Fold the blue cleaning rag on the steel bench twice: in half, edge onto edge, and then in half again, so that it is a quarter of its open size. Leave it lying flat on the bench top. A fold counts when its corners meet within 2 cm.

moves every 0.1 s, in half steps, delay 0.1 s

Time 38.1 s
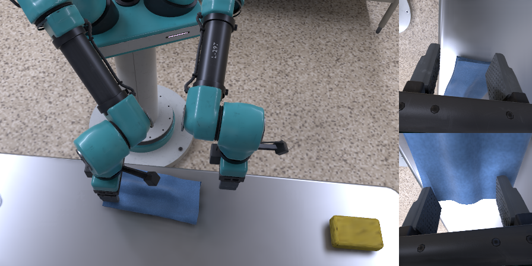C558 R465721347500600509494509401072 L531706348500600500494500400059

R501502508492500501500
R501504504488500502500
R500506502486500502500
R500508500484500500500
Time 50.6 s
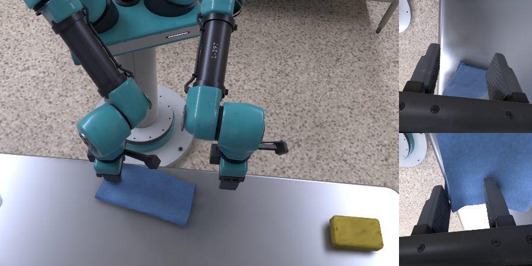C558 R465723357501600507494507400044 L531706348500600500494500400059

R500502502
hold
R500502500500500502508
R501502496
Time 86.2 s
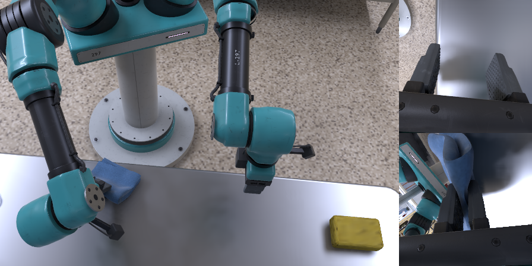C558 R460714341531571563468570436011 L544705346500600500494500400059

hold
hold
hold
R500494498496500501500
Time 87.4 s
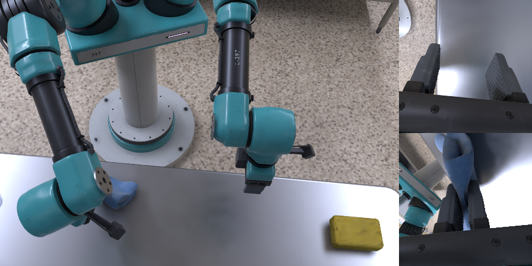C558 R461708335524585548462553424011 L544705346500600500494500400059

R503478482476500513500
R505478482476500513500
R505478482476500513500
R505480482476500513500
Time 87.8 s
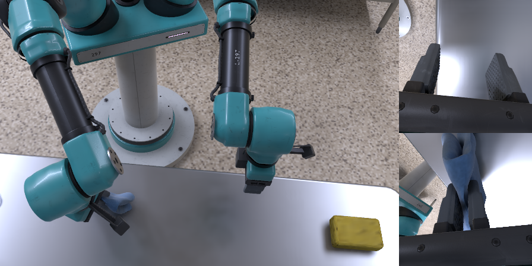C558 R461703331516593532458536417011 L544705346500600500494500400059

R505480482474500512500
R503484482476500511500
R504484484478500511500
R504486484480500509500
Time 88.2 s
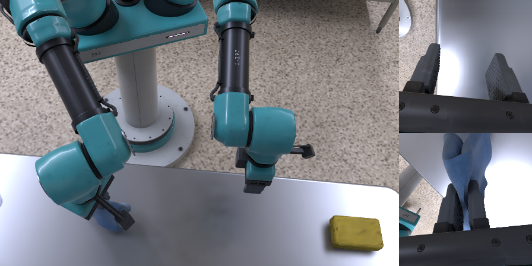C558 R462699328508598516456517412011 L544705346500600500494500400059

R504486486480500509500
R502490488483500508500
R501490490485500506500
R501496494
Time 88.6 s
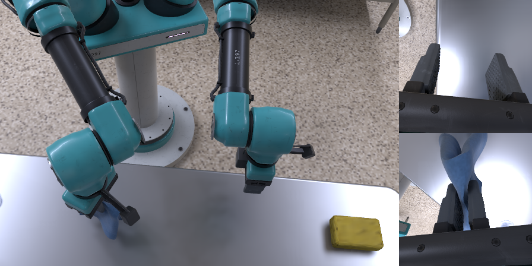C558 R463697325501600503455503411011 L544705346500600500494500400059

R502498498498500502500
hold
hold
hold
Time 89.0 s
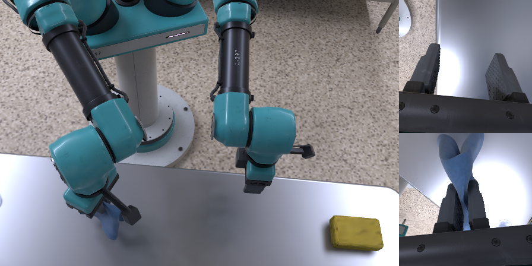C558 R463696324500600501455501411011 L544705346500600500494500400059

hold
hold
hold
hold
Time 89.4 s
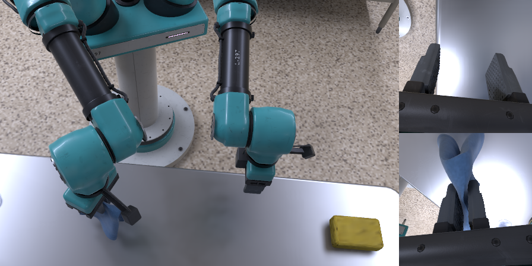C558 R463696324500600501455501411011 L544705346500600500494500400059

hold
hold
R498506498498500502500
R498512498
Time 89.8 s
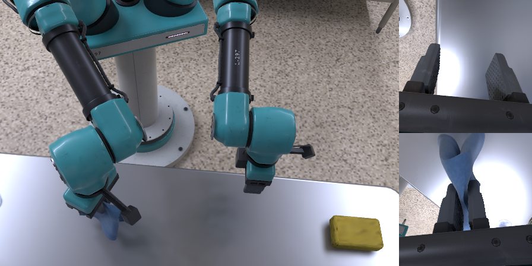C558 R463696324500600501455501411011 L544705346500600500494500400059

R500516500
R502516502
R505516509
R506516515
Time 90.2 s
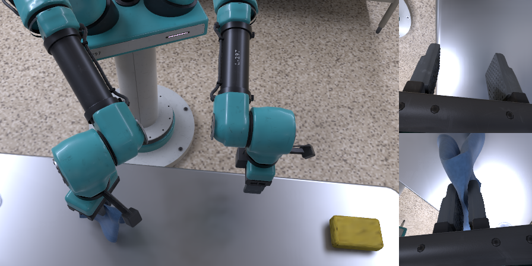C558 R463700325500600500455500411011 L544705346500600500494500400059

R509514520
R510514518
R508514515
R506514513
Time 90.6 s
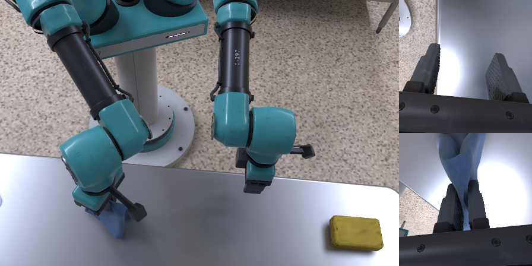C558 R465703328500600500455500411011 L544705346500600500494500400059

R505510507
R500508502
R495510493
R494512487
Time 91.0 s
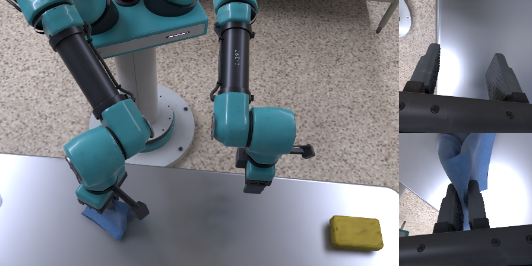C558 R466705330500600500455500411011 L544705346500600500494500400059

R492514485500500500500
R492516485
R492518485
R494516487
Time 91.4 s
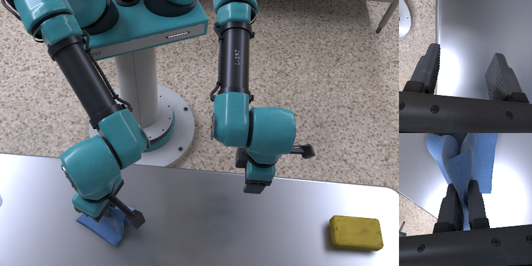C558 R464709326500600500455500411011 L544705346500600500494500400059

R497508492
hold
R500500500
hold
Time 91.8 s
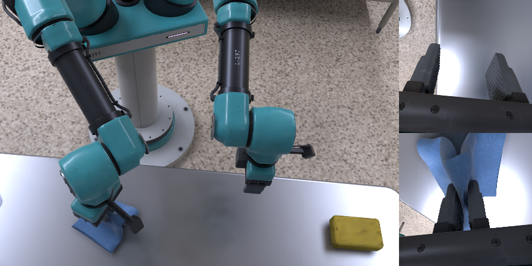C558 R463710325500600500455500411011 L544705346500600500494500400059

R500502500
R500508500
R500516500
R498522500
R498524500
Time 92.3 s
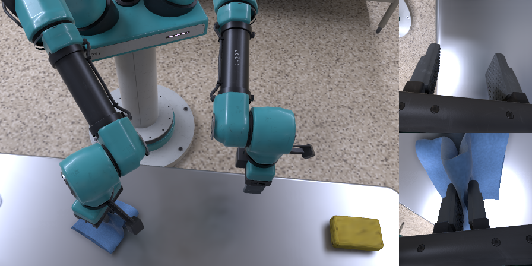C558 R463712325500600500455500411011 L544705346500600500494500400059

R500526500
R502526500
R500524500
R500522500
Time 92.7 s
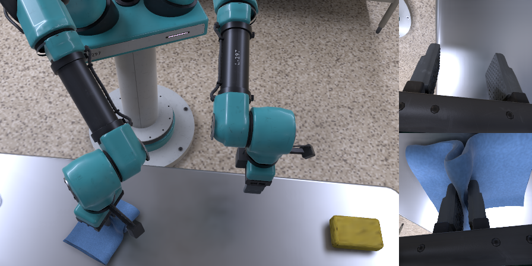C558 R463718325500600500455500411011 L544705346500600500494500400059

R500520500
R500518500
R500516500
R500516500500500500514
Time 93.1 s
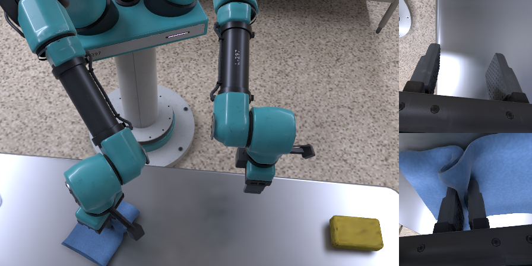C558 R463722325500600500455500411011 L544705346500600500494500400059

R500514500500500500509
hold
R502508502
R502508502502500500508
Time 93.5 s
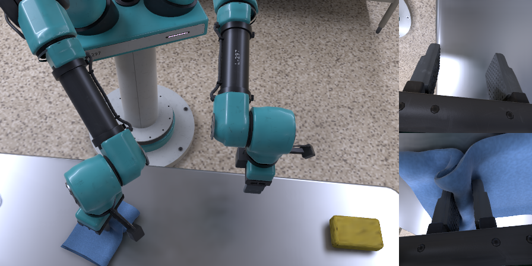C558 R463723325500600500455500411020 L544705346500600500494500400059

hold
hold
hold
R500506500500500500510
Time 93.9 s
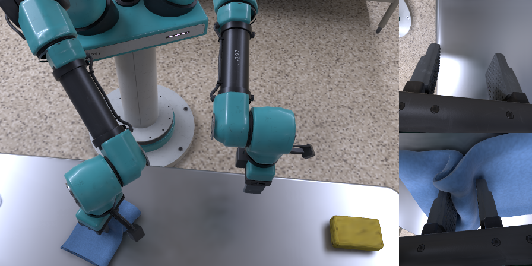C558 R463723325500600500455500411028 L544705346500600500494500400059

hold
hold
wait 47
R502506502500500500509
hold
